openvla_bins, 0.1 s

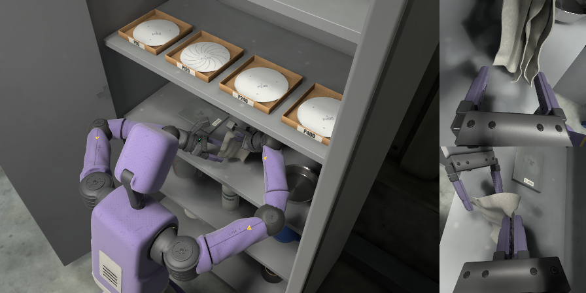R 61 -29 1322, -48 -10 87, 32 -94 7, 3. L -2 16 1396, 89 28 35, 2 75 -66, 62. Camera 1110, 0 -66 -75

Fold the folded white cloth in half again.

128 128 128 128 128 128 19 128 128 128 128 128 128 231
